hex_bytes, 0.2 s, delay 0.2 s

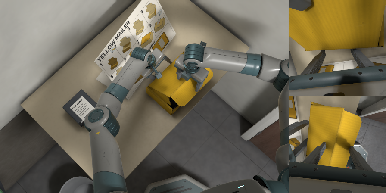R 171 1379 514, 3 100 -3, 78 -4 -62, 84. L 64 1491 621, 36 92 17, -65 38 -66, 90. Base. Camera 2368, -1 95 31, 100 1 0

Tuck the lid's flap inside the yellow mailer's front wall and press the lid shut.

8127B986085E81480357B8008008008008008004C7800800800
